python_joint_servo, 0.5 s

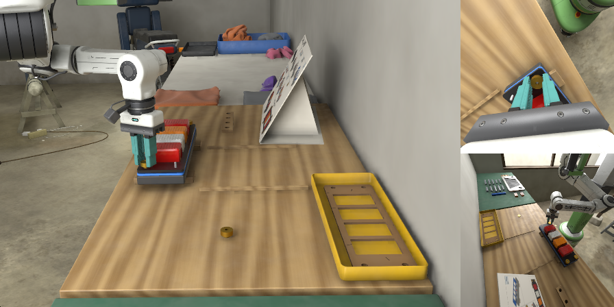R joints -122 74 104 136 -69 -91 -88, 481 204 75, 0 -1 -100, -96 28 0, 24. Torso joints 472. Base. Camera 937 -939 533, -20 92 -35, 98 20 -3
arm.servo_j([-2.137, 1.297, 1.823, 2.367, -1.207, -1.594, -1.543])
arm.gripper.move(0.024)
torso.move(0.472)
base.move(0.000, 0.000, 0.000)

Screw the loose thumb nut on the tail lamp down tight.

arm.servo_j([-2.061, 1.483, 1.917, 2.363, -1.260, -1.392, -0.436])
arm.gripper.move(0.000)
